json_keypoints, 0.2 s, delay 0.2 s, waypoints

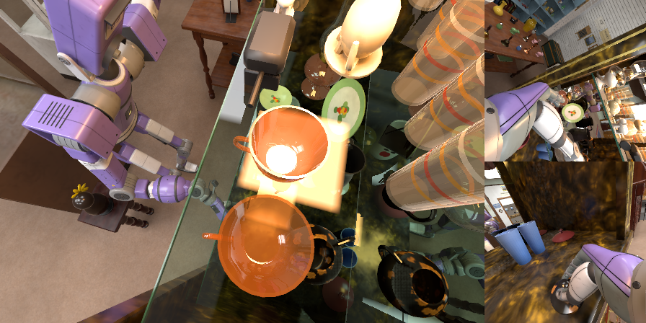R 553 -218 701, 68 33 -65, 44 -90 0, 9, tips 15 29 125, 15 60 126, 6 44 67, -10 41 59. L 315 199 1391, 72 -69 0, -63 -66 41, 96, tips 15 12 123, 21 -106 124, 4 -106 125, -13 -107 122. Camera 624 -358 1726, -11 34 -93, 96 27 -2
{"right": {"points": [471.3, -258.0, 778.4, 547.2, -205.2, 700.6, 559.7, -230.9, 700.5], "thumb": [15.1, 28.7, 124.6], "index": [15.4, 60.2, 125.8], "middle": [6.2, 44.5, 67.1], "ring": [-10.1, 41.1, 58.9]}, "left": {"points": [228.4, 281.7, 1391.4, 278.7, 160.5, 1415.0, 351.7, 237.1, 1367.4], "thumb": [15.0, 12.0, 123.1], "index": [21.1, -105.6, 124.2], "middle": [3.9, -106.2, 125.3], "ring": [-12.6, -106.9, 121.5]}}

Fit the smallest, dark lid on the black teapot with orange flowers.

{"right": {"points": [469.1, -257.6, 798.9, 547.0, -208.5, 721.4, 555.7, -226.5, 721.3], "thumb": [15.9, 37.9, 122.6], "index": [16.5, 52.3, 123.9], "middle": [6.2, 44.5, 64.1], "ring": [-10.1, 42.1, 56.9]}, "left": {"points": [228.4, 281.8, 1391.4, 278.7, 160.7, 1415.0, 351.7, 237.3, 1367.5]}}
